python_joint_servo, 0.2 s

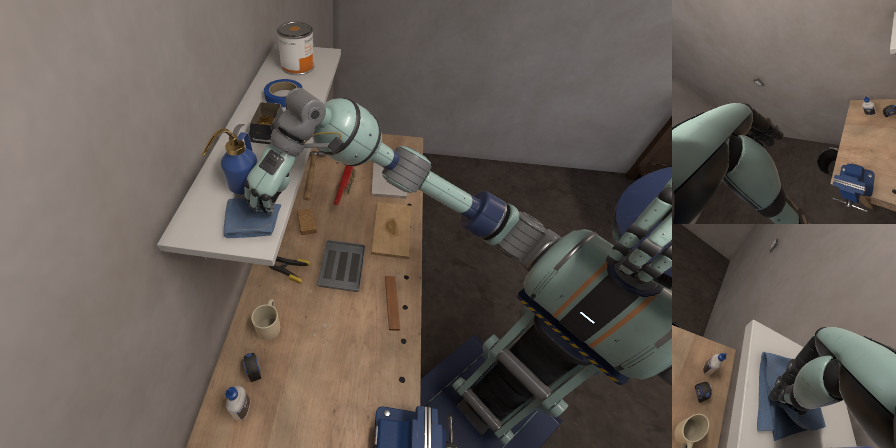R joints 127 49 -77 41 84 -95 -33, 588 -534 573, 10 -21 -97, 93 36 2, 0, tips 13 50 123, 22 48 125, 2 51 128, -12 47 122. L joints 170 -8 -105 30 131 -116 42, 313 -32 790, 0 0 -100, -100 0 0, 96, tips 15 12 123, 21 -106 124, 4 -106 125, -13 -107 122. Torso joints 490. Camera 784 -28 1144, -38 -52 -76, -81 59 0
right.servo_j([2.215, 0.856, -1.350, 0.722, 1.466, -1.655, -0.569])
right.gripper.move(0.000)
right.move_thumb(0.013, 0.050, 0.123)
right.move_index(0.022, 0.048, 0.125)
right.move_middle(0.002, 0.051, 0.128)
right.move_ring(-0.012, 0.047, 0.122)
left.servo_j([2.972, -0.145, -1.840, 0.525, 2.280, -2.022, 0.734])
left.gripper.move(0.096)
left.move_thumb(0.015, 0.012, 0.123)
left.move_index(0.021, -0.106, 0.124)
left.move_middle(0.004, -0.106, 0.125)
left.move_ring(-0.013, -0.107, 0.122)
torso.move(0.490)

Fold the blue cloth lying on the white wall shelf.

right.servo_j([2.214, 0.853, -1.350, 0.718, 1.466, -1.659, -0.566])
right.move_thumb(0.021, 0.083, 0.102)
right.move_index(0.018, 0.027, 0.114)
right.move_middle(0.005, 0.035, 0.119)
right.move_ring(-0.012, 0.048, 0.122)
left.servo_j([2.974, -0.142, -1.840, 0.531, 2.281, -2.021, 0.736])
